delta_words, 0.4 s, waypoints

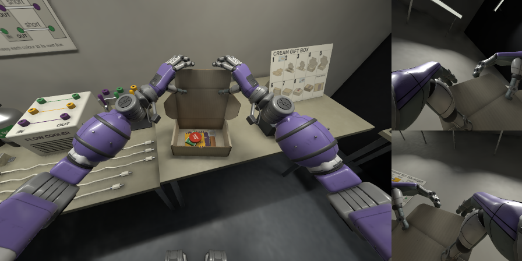R 86 245 455, -64 38 67, -26 -93 28, 88, tips 16 -5 124, 21 98 126, 4 98 126, -12 99 122. L -33 245 458, 67 37 64, -26 93 -26, 88, tips 16 5 125, 21 -98 125, 4 -98 125, -13 -99 122. Base. Head 0 50. Camera 520, 0 77 64, 100 0 0

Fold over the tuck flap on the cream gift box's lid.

R left 3 down 19 near 53 tipaway 0 close 1t500500500i500500500m500500500r500500500 L right 1 down 20 near 53 tipaway 0t500499500i500500500m500500500r499500500 B500500500 E501500
